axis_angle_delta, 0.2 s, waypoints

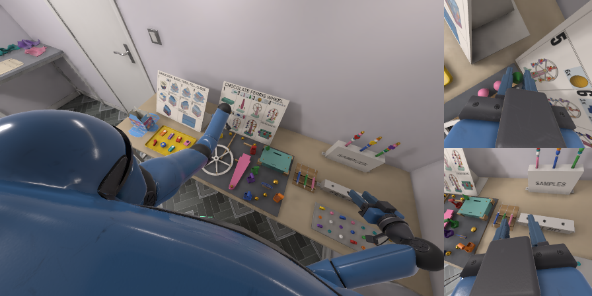R 488 -396 218, 80 28 -53, 33 -94 0, 42. L 715 367 80, 33 38 -86, 75 -66 0, 24. Base. Camera 93 31 823, 49 24 -84, 44 -90 0

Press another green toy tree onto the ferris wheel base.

left position: 0.0 0.0 0.1; rotation: 0.29 0.90 0.33 0.1; gripper: 1.8
base: 0.0 0.0 0.0
